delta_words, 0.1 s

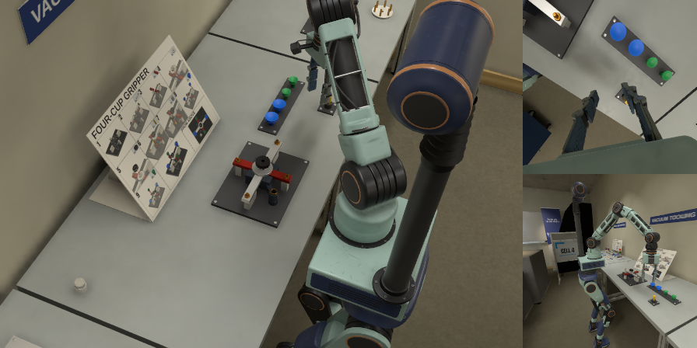R 209 1294 1424, 0 100 -1, -50 1 87, 54. Base. Camera 1424, 3 76 65, 100 -4 0

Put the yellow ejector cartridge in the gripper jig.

R right 26 down 12 away 39 tipaway 1 ccw 9
